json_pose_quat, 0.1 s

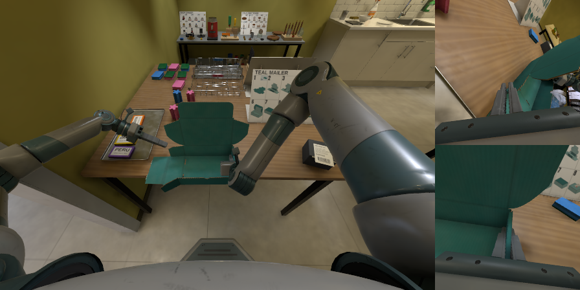R 542 -74 810, 79 1 -62, 1 -100 0, 9. L 599 267 841, 1 -79 -62, -37 -58 73, 7. Base. Head 0 50. Camera 132 2 1399, 64 0 -77, 0 -100 0
{"right": {"position": [0.542, -0.074, 0.810], "rotation": [0.001, -0.899, -0.005, -0.438], "gripper": 0.009}, "left": {"position": [0.599, 0.267, 0.841], "rotation": [0.428, 0.883, -0.168, 0.090], "gripper": 0.007}, "base": [0.000, 0.000, 0.000], "head": [-0.001, 0.873]}

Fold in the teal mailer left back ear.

{"right": {"position": [0.542, -0.075, 0.807], "rotation": [0.000, -0.899, -0.005, -0.438], "gripper": 0.000}, "left": {"position": [0.602, 0.265, 0.830], "rotation": [0.420, 0.901, -0.101, 0.043], "gripper": 0.009}}
